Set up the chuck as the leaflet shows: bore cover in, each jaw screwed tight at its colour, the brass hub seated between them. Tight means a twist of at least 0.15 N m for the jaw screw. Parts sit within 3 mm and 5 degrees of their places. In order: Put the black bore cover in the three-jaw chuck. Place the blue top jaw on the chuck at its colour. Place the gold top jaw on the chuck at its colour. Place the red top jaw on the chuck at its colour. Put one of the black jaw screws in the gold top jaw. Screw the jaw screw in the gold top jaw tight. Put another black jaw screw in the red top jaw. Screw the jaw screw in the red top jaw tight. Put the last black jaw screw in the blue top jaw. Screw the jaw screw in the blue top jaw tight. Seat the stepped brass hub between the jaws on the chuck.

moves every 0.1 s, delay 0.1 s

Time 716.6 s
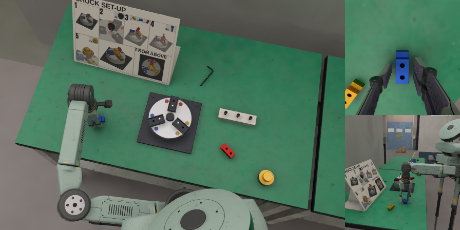C570 R430846370500600500518500402037e431791279

hold
hold
hold
hold
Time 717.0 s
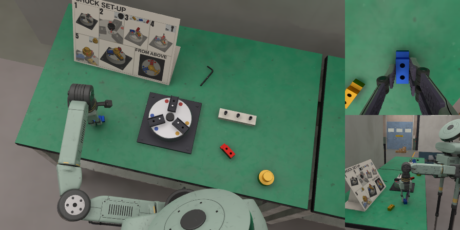C570 R430846370500600500518500402024e431791279

hold
R500498500
R500489500
R500479500
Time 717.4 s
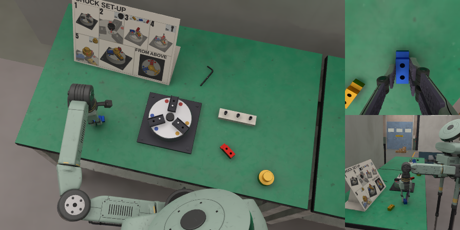C570 R430846370500600500518500402023e431791279

R500470500
R500468500
R501479500
hold
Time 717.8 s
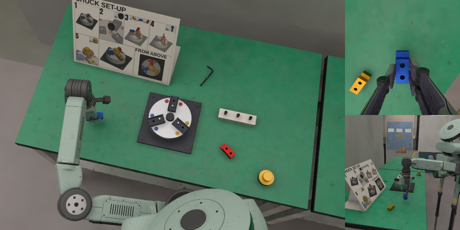C570 R430835370500600501518501402023e432786280

hold
hold
R516494499500499500500e504491499
R533487497499498500500e503493500
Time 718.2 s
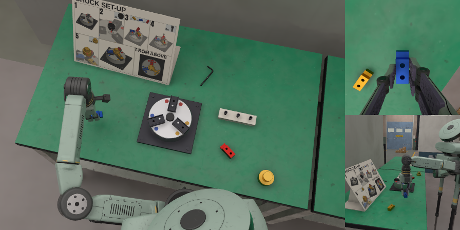C570 R430833370500600500518500402023e433785280

R546481496499498500500e501497502
R552480495500497499500e501497504
R556479495500497500500e501499509
R557479495500497500500e503496513
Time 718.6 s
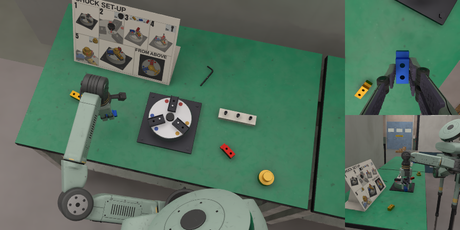C570 R448826368500600500521500402023e434782280

R557482495499497499500e505494516
R557486495499497499500e504497521
R560492495500497499500e505496522
R556499495500497499500e508490519
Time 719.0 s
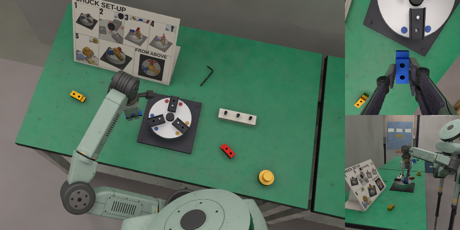C570 R473819366499600500526500403023e435781287

R544511496500497499500
R527519498
R512515499
hold
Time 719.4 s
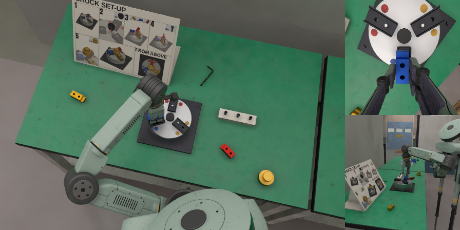C570 R491822364499600500530500404023e438778293

R500500500
hold
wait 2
R500500500
R500502499
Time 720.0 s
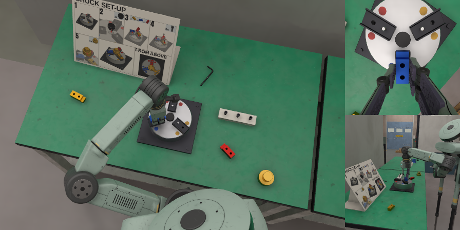C570 R492824364500600500529500404023e437779294

R500504499
R500506500
R500506500
R500506500
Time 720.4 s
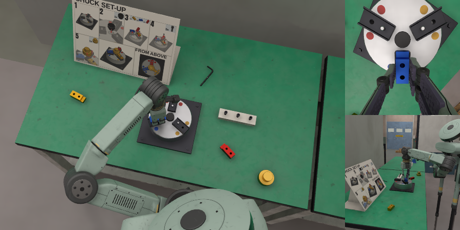C570 R492826364500600500529500404023e437779293

R500504500
R500503500
hold
hold
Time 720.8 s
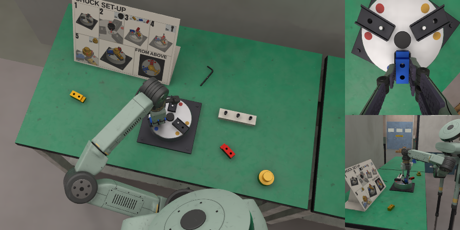C570 R492827364500600500529500404023e437780294

R500501500499500500515
R500501500499500500511
hold
hold
R500498500
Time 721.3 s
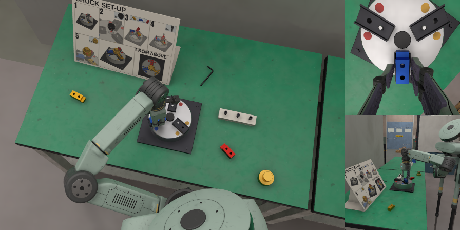C570 R492828364500600499529499404035e437780294

R500490500
R498482501500498500500
R488479505500490500500e500501501
R475482510500479500503e498504499
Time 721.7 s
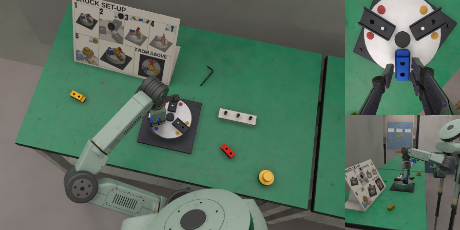C570 R492824364500600500530500405035e438779294

R459491515500467500500e499499492
R448499519500458501503
R444504521500454501500e499498493
R443507522500453501500e496508500
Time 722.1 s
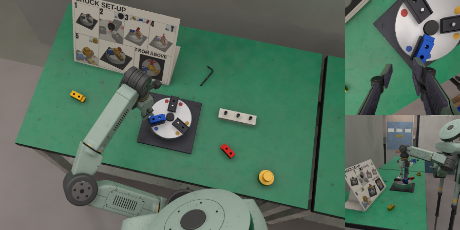C570 R476819370500600500568499427039e437778291

R443511522500453501500e496509502
R445513521500454501504
R444513521501454501500
R444513521501455501503
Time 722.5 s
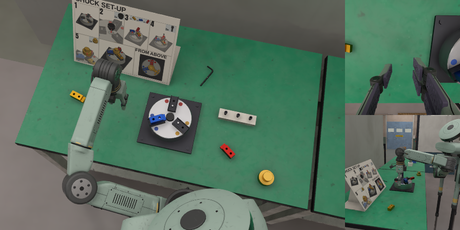C570 R452823379501600499599499487043e436781293

R444513522501454501500
R446514521500455501500
R447516521500456501500
R449518520500459502500
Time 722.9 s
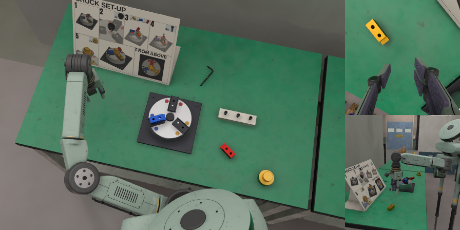C570 R429828388501600499586499551045e437782300

R458521517501468502500
R471523512501479502505
R484516506501489501500
hold
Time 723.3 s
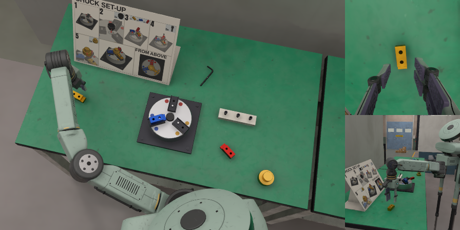C570 R411837394501600499552500585046e438788310

R500500501500500501497
hold
hold
hold
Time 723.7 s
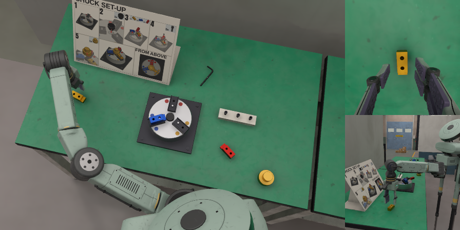C570 R409838395500600499550500587048e439789311

hold
R500506499501498500500
R500512499501496500500
R499516499
